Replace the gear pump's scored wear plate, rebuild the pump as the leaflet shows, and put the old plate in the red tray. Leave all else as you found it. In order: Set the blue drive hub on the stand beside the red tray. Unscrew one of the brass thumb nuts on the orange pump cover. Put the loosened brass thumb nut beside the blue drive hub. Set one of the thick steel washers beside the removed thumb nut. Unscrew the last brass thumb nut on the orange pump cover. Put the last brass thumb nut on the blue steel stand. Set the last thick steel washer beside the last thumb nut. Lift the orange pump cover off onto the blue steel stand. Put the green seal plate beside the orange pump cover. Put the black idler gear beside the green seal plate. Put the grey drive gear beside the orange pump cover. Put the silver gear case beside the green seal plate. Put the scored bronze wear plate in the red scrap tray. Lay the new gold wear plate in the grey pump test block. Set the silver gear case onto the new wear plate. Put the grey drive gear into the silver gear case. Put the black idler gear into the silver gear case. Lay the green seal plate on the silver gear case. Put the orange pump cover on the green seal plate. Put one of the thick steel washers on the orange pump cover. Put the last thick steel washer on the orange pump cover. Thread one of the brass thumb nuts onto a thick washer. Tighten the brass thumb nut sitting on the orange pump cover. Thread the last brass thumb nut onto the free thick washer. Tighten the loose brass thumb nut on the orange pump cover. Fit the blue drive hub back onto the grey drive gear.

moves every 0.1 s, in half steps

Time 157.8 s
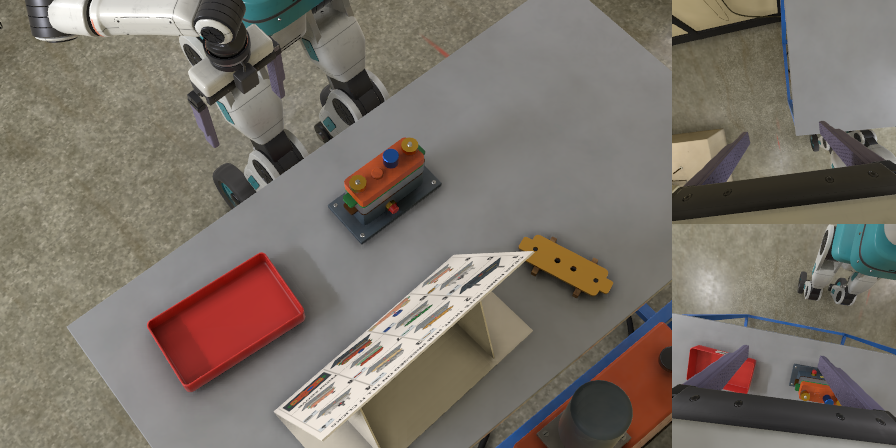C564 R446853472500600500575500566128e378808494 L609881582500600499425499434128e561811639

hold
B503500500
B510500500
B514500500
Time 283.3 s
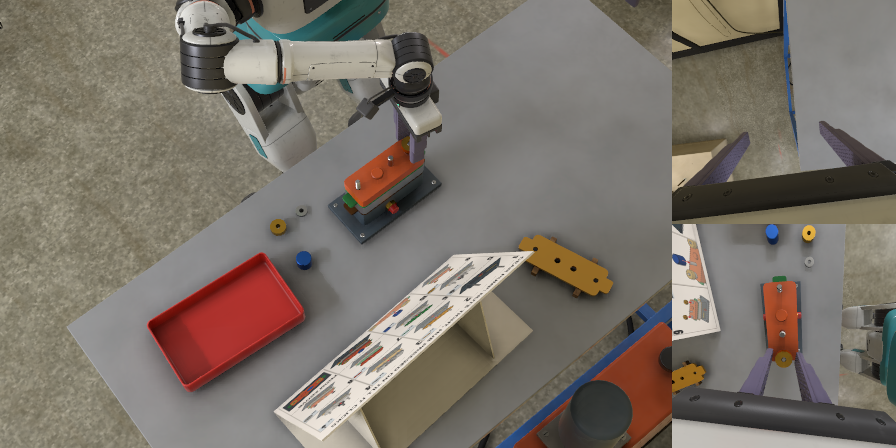C564 R514884474500600500457500590041e440806467 L630881559500600499425499434128e581811615

R500500500500512500500
hold
R500500500500500500500
hold
R500500500500500500460
hold
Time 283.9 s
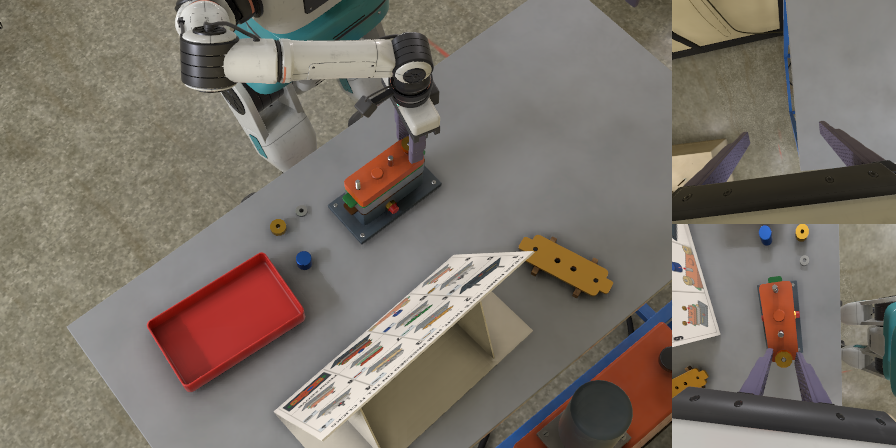C564 R514884474501600500460500592041e440805467 L630881559500600499425499434128e581811615

hold
hold
hold
hold
R500500500500478500500
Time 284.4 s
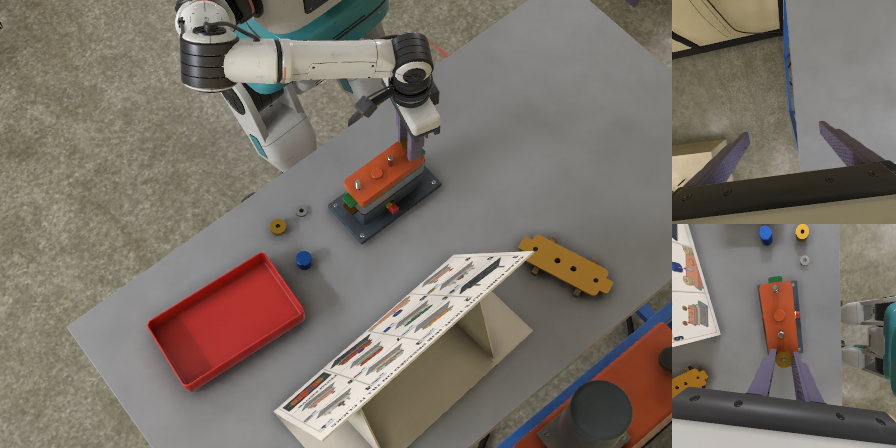C564 R514884474501600500460500592029e440805467 L630881559500600499425499434128e581811615

R500500500500452500500
R500500500500426500500
R500500500500406500500
R500500500500398500500e502520487
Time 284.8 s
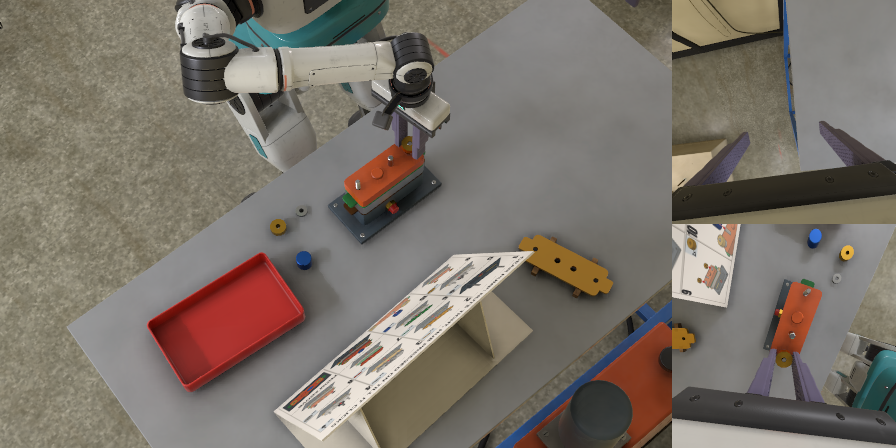C564 R514884474500600501419500558029e440810464 L630881559500600499425499434128e581811615

R500498500500394500500
R500498500500394500500
R500498500500396500500
R500498500500396500500
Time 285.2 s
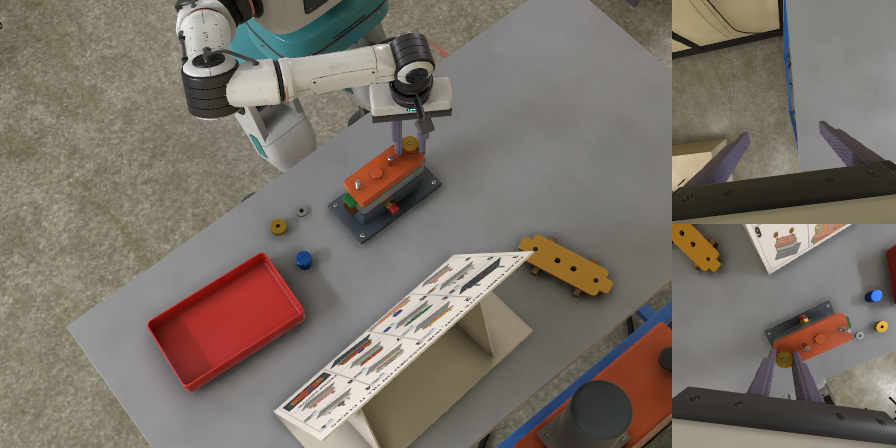C564 R514884475500600500402500481029e440815461 L630881559500600499425499434128e581811615

R500498500500396500500
R500498500500396500500e501516491
R500498500500394500500
R500498500500394500500
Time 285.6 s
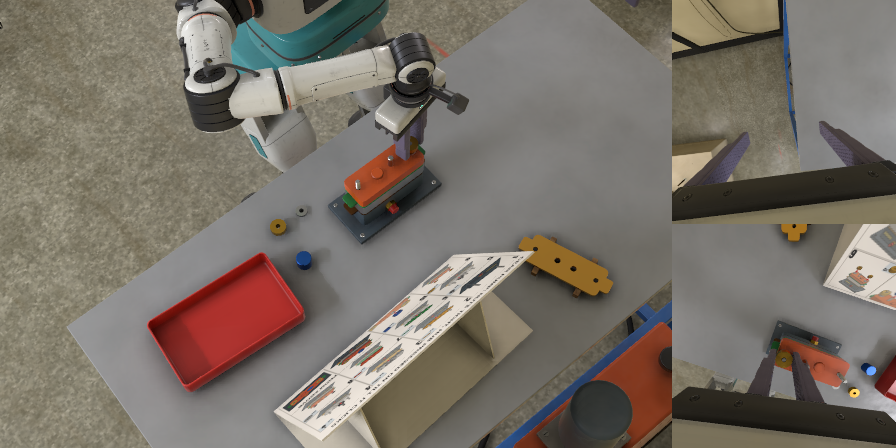C564 R514884474500600500446500416029e440819458 L630881559500600499425499434128e581811615

R497498501500396500500
R498500499500396500500
R500500500500394500500e502514494
R500500500500396500500
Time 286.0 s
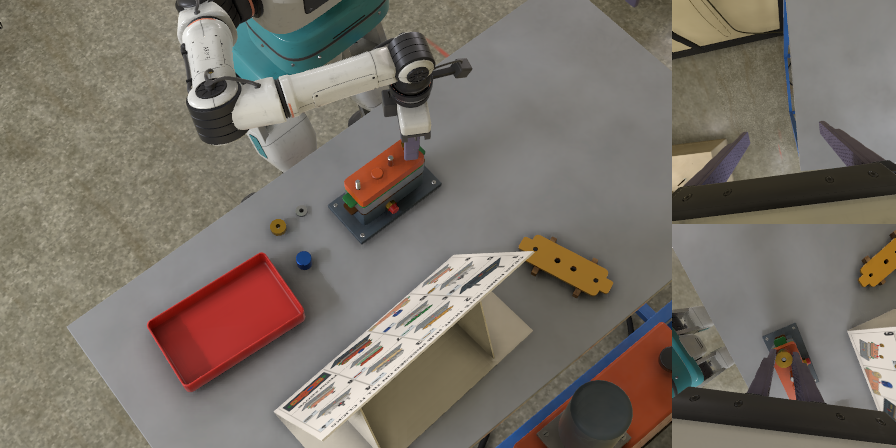C564 R513884474500600500523500403029e441824456 L630881559500600499425499434128e581811615

R500498500500396500500
R500498500500394500500
R500498500500394500500
R500500500500396500500e504512498
